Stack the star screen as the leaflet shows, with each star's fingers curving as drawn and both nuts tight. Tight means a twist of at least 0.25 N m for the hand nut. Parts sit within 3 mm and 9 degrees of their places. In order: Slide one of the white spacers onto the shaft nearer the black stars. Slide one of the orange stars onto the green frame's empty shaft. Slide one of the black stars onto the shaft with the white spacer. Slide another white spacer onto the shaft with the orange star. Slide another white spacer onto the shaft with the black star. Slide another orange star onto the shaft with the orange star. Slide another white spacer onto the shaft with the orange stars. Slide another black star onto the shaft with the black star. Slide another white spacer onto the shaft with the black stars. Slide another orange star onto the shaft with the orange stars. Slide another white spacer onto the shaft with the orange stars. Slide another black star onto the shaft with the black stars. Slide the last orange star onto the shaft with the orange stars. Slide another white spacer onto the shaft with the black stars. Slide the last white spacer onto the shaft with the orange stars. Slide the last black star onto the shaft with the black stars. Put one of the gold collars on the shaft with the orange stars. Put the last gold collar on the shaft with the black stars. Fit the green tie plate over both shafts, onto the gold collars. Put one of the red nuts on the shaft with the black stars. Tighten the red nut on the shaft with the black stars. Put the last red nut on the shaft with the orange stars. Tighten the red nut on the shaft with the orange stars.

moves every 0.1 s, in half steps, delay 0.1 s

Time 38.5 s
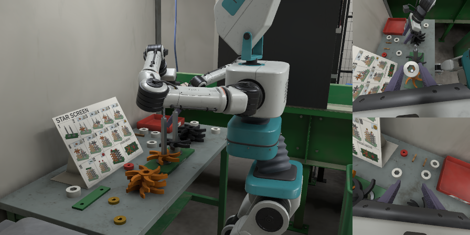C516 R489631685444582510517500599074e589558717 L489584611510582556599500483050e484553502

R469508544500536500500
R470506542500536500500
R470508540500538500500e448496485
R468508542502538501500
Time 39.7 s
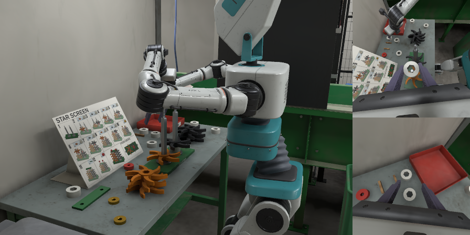C516 R467637712472582550586499550074e554562704 L489584611510582556599500483050e484553502

R462512533500536500500e435512440
R461512531500534500500e432518430
R465512526502530501500e441528428
R474510520502524501500e453528432
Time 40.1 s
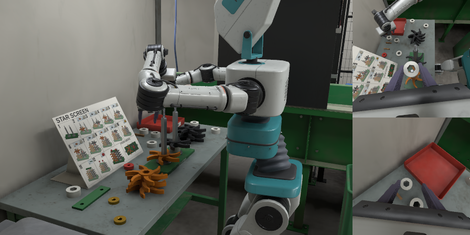C516 R459640719487582555597499524074e540566690 L489584611510582556599500483050e484552502

R485504512501512503500
hold
R499498502502500501500
hold
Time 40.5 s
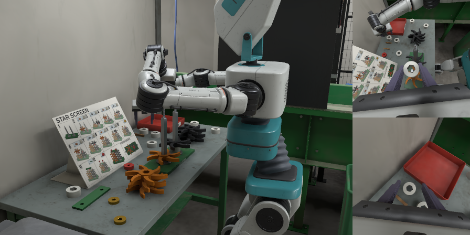C516 R455641722493582557599500513074e533569681 L489584611510582556599500483050e484553502

hold
R496518501 L500522500
R492536499500498500500 L498544499
R492546497 L498554499
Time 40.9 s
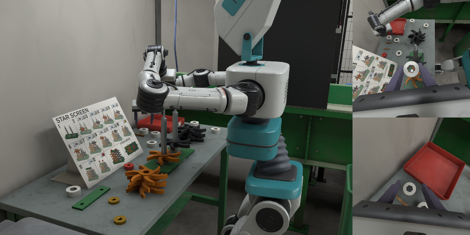C516 R455642722493582557599500513074e533571680 L489586611510582556599500483050e484554502

R498546499 L500554500
R500534500 L500542500
R498520499 L498528499
R499508502 L500526500
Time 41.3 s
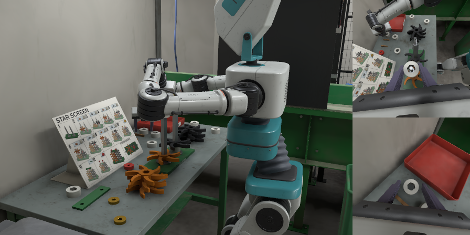C516 R454652722492582557599500514074e531577675 L488597612510582556599500483050e484559500

L500534500
R500500500 L500554500e503516491
L500570500
L498578499
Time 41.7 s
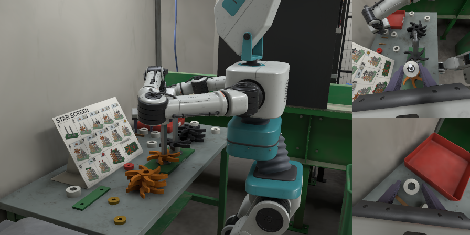C516 R454653722492582557599500514074e531577674 L488605611510582556599500483050e484563499

L498580499
L498578499
L498578499
L498580499
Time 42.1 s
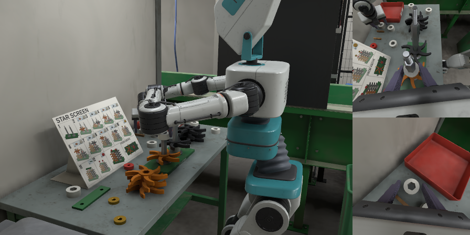C516 R454653722492582557599500514074e531577674 L488623612510582557599500483050e485571498

L498574499e504526499
L498550499
L498524499499500502500
L498510499
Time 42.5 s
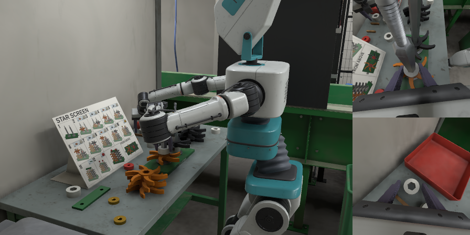C516 R454653722492582557599500514074e531577674 L488638612510582557599499483050e486577498

hold
hold
R500502500500500500460 L498502499500500500526
R500502500500500500460
R500500500500500500460
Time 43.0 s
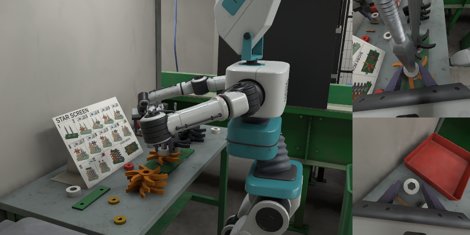C516 R454653722492582557599500514074e531577674 L488639612510582557599500483054e486577498

R500500500500500500460
R499498502500500500490
R500500500500500500490
R499484496500500500490 L499486496500502500500
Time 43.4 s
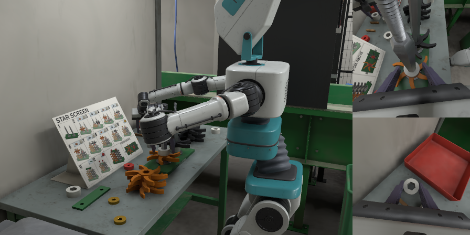C516 R454653722492582557599500514050e531577674 L488639611510582557599500483076e486577498

R503456492500498500500 L498462489500508500500
R510428484498492499500 L495450468500518500500
R517414470498486499500e538434571 L489454443500526500500
R525410456500482500500 L483464424500532500500
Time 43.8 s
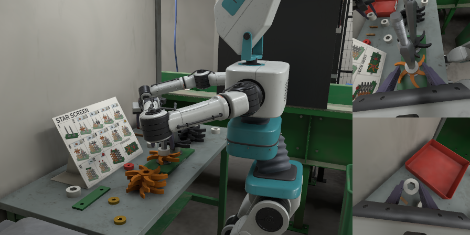C516 R455641719489582557598500518050e534571682 L487631606515582555596500474076e487574495

R531414445499482497500 L480472414500536500500
R533418440499482497500 L481478412500536500500
R535420434498482499500e530446528 L480484410498536499500
R536424430498482499500 L480490408498536499500
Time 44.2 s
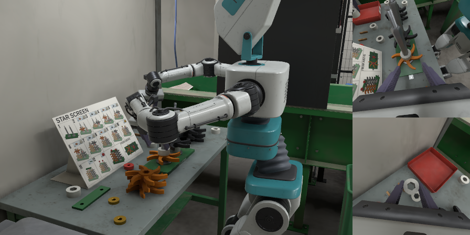C516 R462622707481582555595501533050e544558694 L483625587528582550586501449076e492571485

R539430427499482497500 L481496406500536500500e514490480
R540434425501482498500 L479502405498536499500e513492481
R541436421501482498500 L479508407498534499500e509496488
R542440420499480497500 L480516416498532499500e504500495
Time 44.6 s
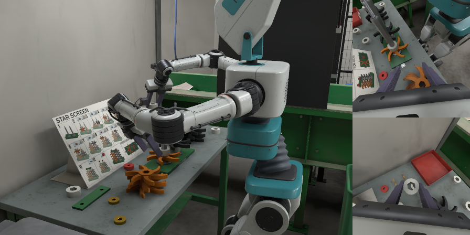C516 R470607690473581551589501546050e550548699 L478624566541582540569501428076e496570480

R543442418499480497500 L483524430498528499500
R543446416499482497500 L489524454499520502500
R545450412501482498500 L497514480499510502500
R545454410501480498500e494466481
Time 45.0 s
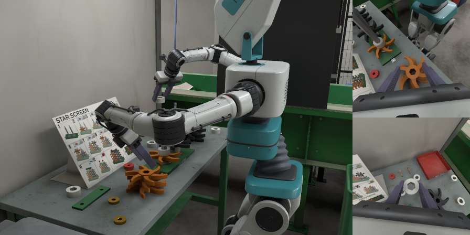C516 R480594672466582547581500559050e552541698 L475629553548582533555501417076e497570479

R547460406499480497500e497448473
R549466405498480499500e495442466
R550472403498480499500e497438461
R546482408499482497500e492448457 L500502500
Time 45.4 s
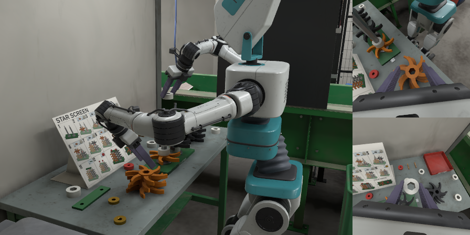C516 R491586652459581541571500571050e551531693 L475629553548582532555501416076e497571479

R539492423499486497500e487468461
R529498444498490499500
R514500473498494499500
hold
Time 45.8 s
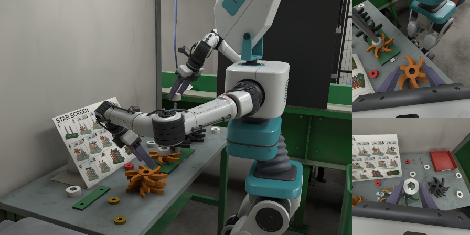C516 R499584637455582537564500577050e549523685 L475629553548582532555501416076e497571479

hold
R499524497 L498518499
R501546498 L498536499
R500556500 L498538499
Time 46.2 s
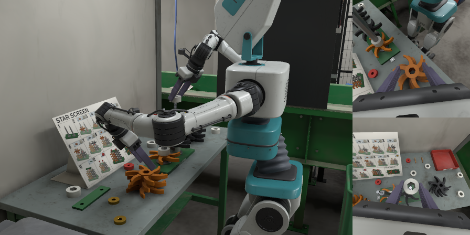C516 R499587637456582536563500577050e548524685 L475632553547582532555501416076e497571479

R500554500 L500528500
R500542500 L500518500
R500528500 L500514500
R500526500
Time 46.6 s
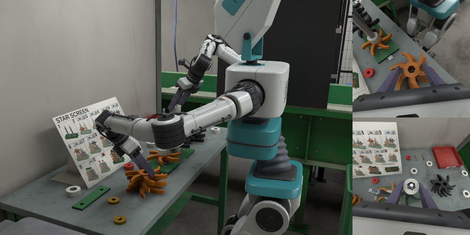C516 R498598637456582536563500577050e545529685 L475637553548582532555500416076e497573480

R500532500
R500556500e483522494
R500578500e477534492 L500500500
R500586500e474544489
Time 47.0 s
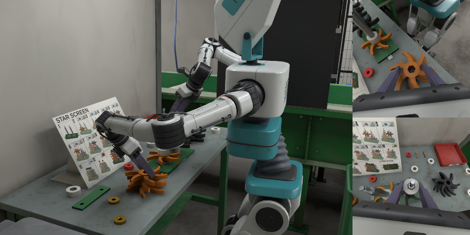C516 R498608637456582536564500577050e542533684 L475638553547582532555501416076e497574480

R500588500e476548491
R500588500e476550489
R500582500
R500554500
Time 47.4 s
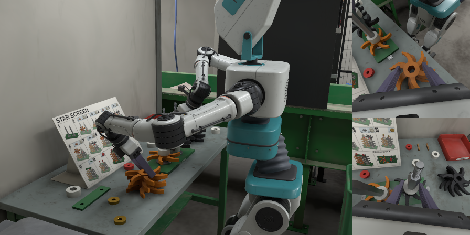C516 R498628637456582536564500577050e536543682 L475638553547582532555501416076e497574480

R502526501
R502510501
R500502500
hold
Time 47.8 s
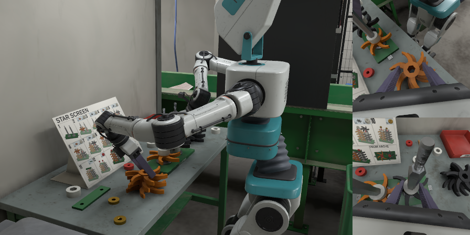C516 R498633637455582536563500577050e535548681 L475638553547582532555501417076e497574480

hold
R500502500500500500524 L500500500498502499460
L500500500498502499460
L500500500500500500460
hold
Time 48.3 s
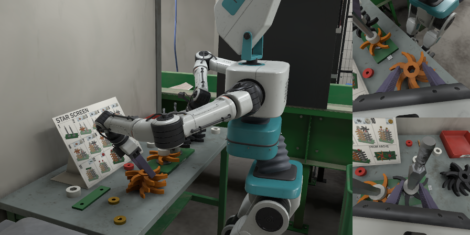C516 R498633637455582537563500577050e534548681 L475638553548582531554500416076e496574480

L500500500500500500460
L500500500500500500490
R500484500 L499484502500498500490
R499456502500502500500 L502458507500496500490
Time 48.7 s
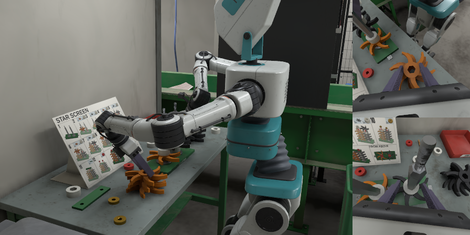C516 R498633637456582536563500577074e534548681 L475638553548582531555500416055e496574480

R497430509500506500500e518456509 L503430516500492500500
R492414521500510500500e528446517 L506412525500486500500e501470492
R486414539500512500500 L509404535503482499500e499470496
R478426560500512500500 L510404542501482498500e498474499
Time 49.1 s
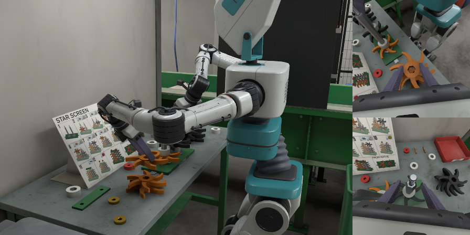C516 R497617640457582539567500574074e539540684 L476621557544582535562500421055e497569479

R472446577501512498500 L511408546501482498500e490472509
R466466588500512500500 L512412553501482498500
R464486593502512501500 L513414558500482500500
R463502595502510501500 L516418561500482500500
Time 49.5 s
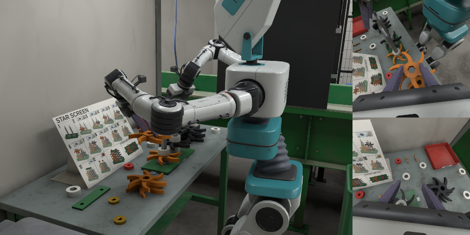C516 R490607658462582542574500567074e549535694 L478601568539582541572500431055e495563480

R463516595500510500500 L517422566503482499500
R464526593500512500500 L517426570503482499500
R468538588502512501500e515522518 L517434576500482500500e478464543
R469546585501512503500e510524514 L519442583500480500500e478460547
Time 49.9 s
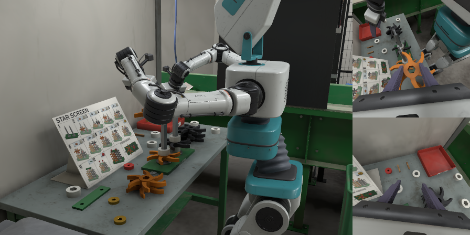C516 R482611679466583545580500561074e556540701 L482584583533582546581500442055e490557487

R469554580501512503500e502530511 L521458589503480499500e479468552
R471562574502510501500 L523480594503482499500
R473570567500510500500 L520504586502484501500
R476578559499510502500 L515524569500486500500
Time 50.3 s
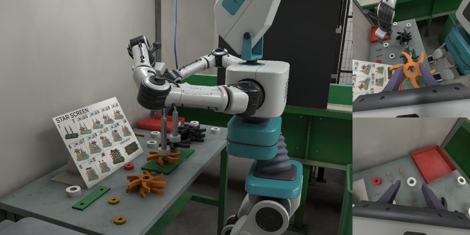C516 R476624697470582549585499553074e557546703 L487577603526582550589500454055e485550499

R481578546501510503500 L510526544500490500500
R486570533501508503500e482534491 L505514517
R491548518499506502500e484518490 L500504500502498501500
R496520505500502500500e493510495 Le502498494
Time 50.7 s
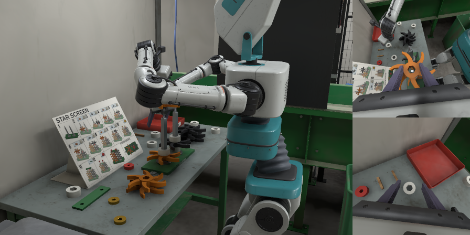C516 R472640707473582551588500547074e553555703 L489581611523582552591500460055e483550506

Re498504499 L500498500
hold
hold
hold
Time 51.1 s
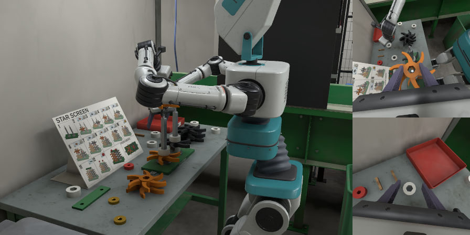C516 R472641707474582551588500547074e552556702 L489581611523582552592500460055e483550505

R496526499 L501520498
R492548499 L500542500
R494548500 L500554500501500498500
R498536499 L500552500
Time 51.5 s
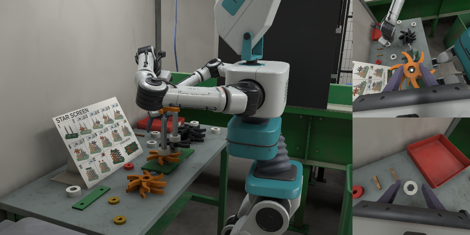C516 R471648707474582551588499547074e551560701 L489587611523582552592500460055e483552504

R503524499 L500540500
R502516501 L498528499
R500508500 L500526500e501502496
L500532500
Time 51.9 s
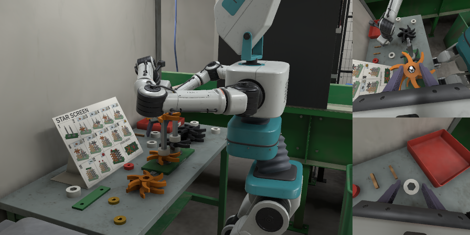C516 R471653707474582551588500547074e550563700 L489596611523582553592500460055e483557503

R500500500 L500554500
L501578498
L500588500
L498588499
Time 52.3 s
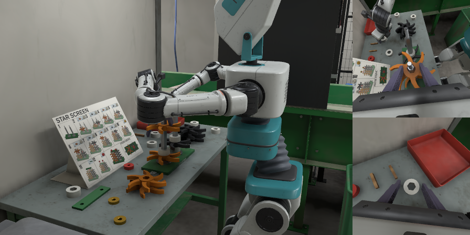C516 R471653707474582551588500547074e550563700 L489610611523582553592500460055e483562502

L500586500e503532497
L501582498
L501556498
L499526497
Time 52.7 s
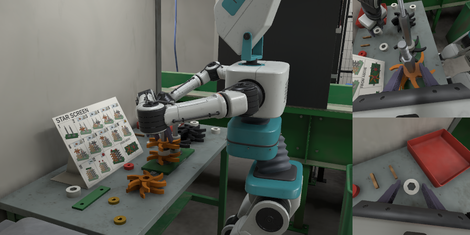C516 R471653707474582551588500547074e550563700 L489628611524582553591500460055e484570501

L498508499
hold
hold
R498500499500500500460 L500502500500500500521
R500500500500500500460
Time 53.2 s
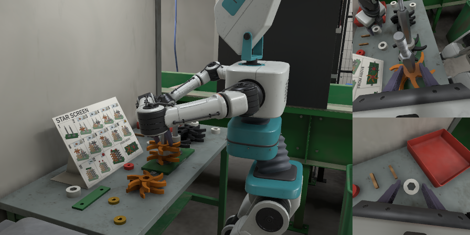C516 R471653707474582551588500547074e550563700 L489630611523582553592500460055e484572501

R500500500500500500460
R500500500500500500460
R500500500500500500490 L500500500
R500500500500500500490
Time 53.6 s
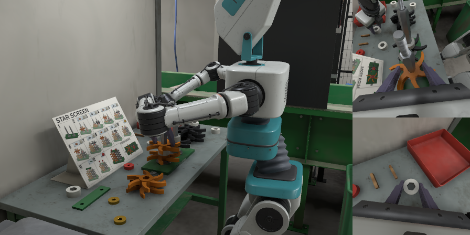C516 R471653707473582551588500547051e550563700 L489630611523582553592500460076e484572501

R500496500500498500490e498490499 L499496497
R500472494500496500500 L497480486500506500500
R501440485499492502500 L492466469500512500500
R504418472500484500500 L481470440499522502500
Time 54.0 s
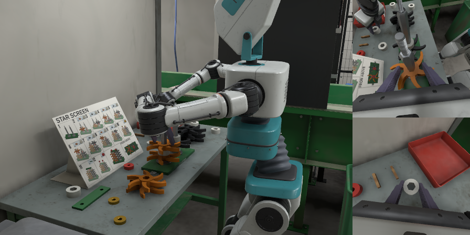C516 R471648706472582550587500549051e550561701 L488627609525582552590500457076e485571500

R506408455500476500500e530450517 L475480416500530500500
R509410441500470500500e528448512 L475488406500534500500
R509414433501470498500e524454509 L475494406500536500500
R510420427501470498500e516458502 L475500404498536499500
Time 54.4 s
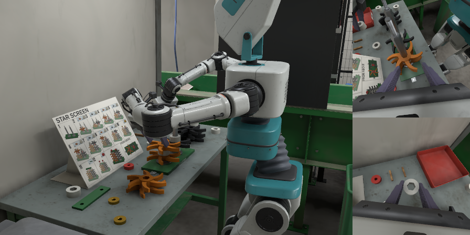C516 R473629695462582544576500565051e557551704 L483623591535582545578501438076e488570492

R511424423500470500500e513460498 L475504404498534499500
R513428417500470500500e510462495 L476508402498534499500
R512432415499470497500 L478514403498536499500
R511436412499470497500 L481524406498536499500
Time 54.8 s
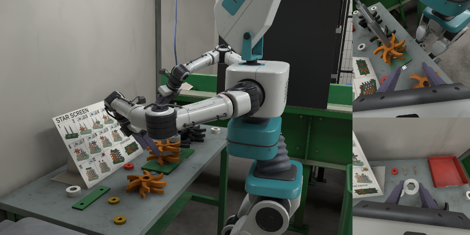C516 R475612677453581534559500581051e560542705 L478624569546582534559500419076e491569486

R512438409500470500500 L483534413497534501500
R515442406500470500500e494464483 L494544440499530502500e500506500
R516446404500470500500e492464480 L505548470500524500500e495508509
R514450403498468499500e489468477 L503532491
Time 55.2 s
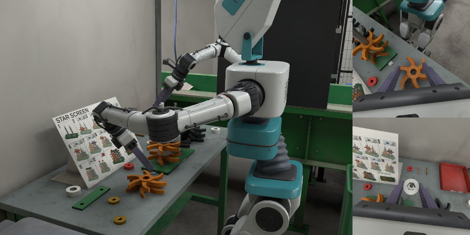C516 R478598657447582523538500592051e560534702 L475632553553582522538501407076e492571485

R515452401498468499500 L501512498497504501500
R514456397500468500500
R515464395500470500500
R516470393498470499500
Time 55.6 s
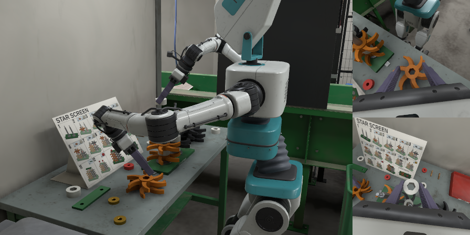C516 R482588634443582509515499599051e556528695 L476635553554582519534500406076e492572486

R517476395498470499500e473478458
R515488407500472500500e476482461
R512496426500478500500e477492468
R506500460497488501500e487498483
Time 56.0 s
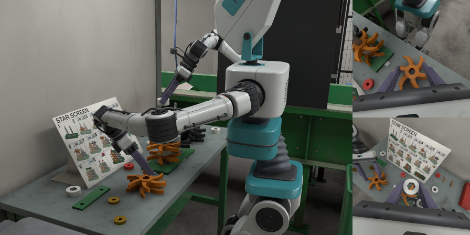C516 R486584613443582497494499600051e550523686 L476635553554582519534500406076e492572486

R502500488
R500500500
hold
hold
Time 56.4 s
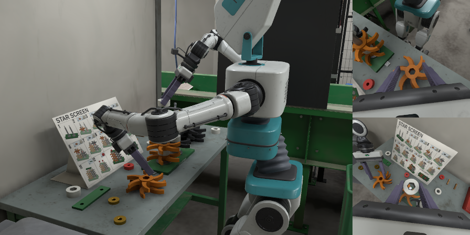C516 R486584609443582494490500600051e548523684 L476635553554582519534500406076e492572486

hold
R500520500
R500542500
R500554500
R502556501
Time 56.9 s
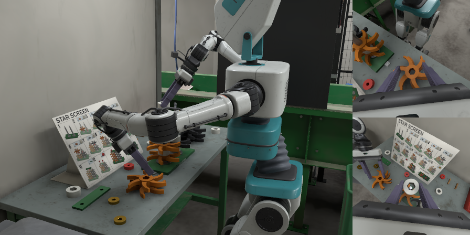C516 R486588609443582494491500600051e547525684 L476635553554582519534500406076e492572486

R502544501
R500528500
R500526500
R500532500
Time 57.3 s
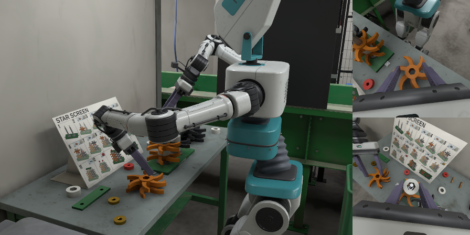C516 R486598609443582494491500600051e544529685 L476635553554582519534500406076e492572486

R500548500e488516493
R500562500
R500568500
R500570500
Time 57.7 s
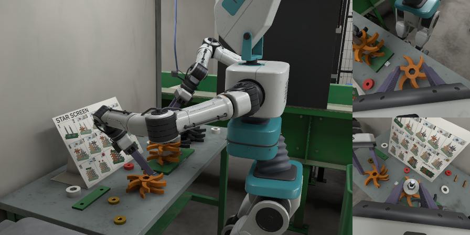C516 R486609609443582494491500600051e541534684 L476635553554582519534500406076e492572486

R500570500
R500566500e483532489
R500546500e488522491
R500522500e494516498
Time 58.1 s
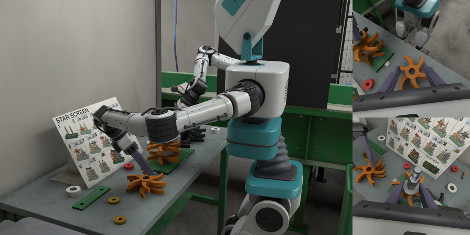C516 R486624609443582494491500600051e537542682 L476635553554582519534500406076e492572486

R500508500501500498500
hold
hold
R502502501500500500525
